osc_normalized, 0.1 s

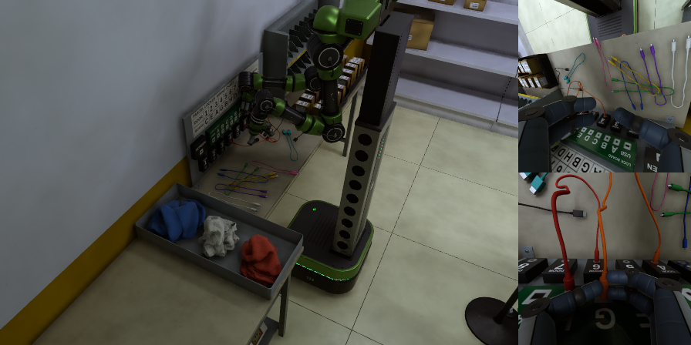R 547 17 187, 8 6 -99, -13 99 5, 3, tips 0 -10 127, 12 11 130, -12 9 131. L 300 322 314, 10 -46 -88, 24 87 -43, 22, tips 0 20 129, 12 -19 130, -12 -19 131. Base. Camera -429 1687 1490, 35 -66 -67, -88 -48 1

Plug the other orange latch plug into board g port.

[0.000, 0.000, 0.000, 0.000, 0.000, 0.000, 0.91, 0.000, -0.010, 0.003, 0.000, 0.010, 0.003, 0.000, 0.013, 0.000, 0.000, 0.000, 0.000, 0.000, 0.000, 0.000, 0.65, 0.000, 0.000, 0.000, 0.000, 0.000, 0.000, 0.000, 0.000, 0.000, 0.000, 0.000, 0.000]
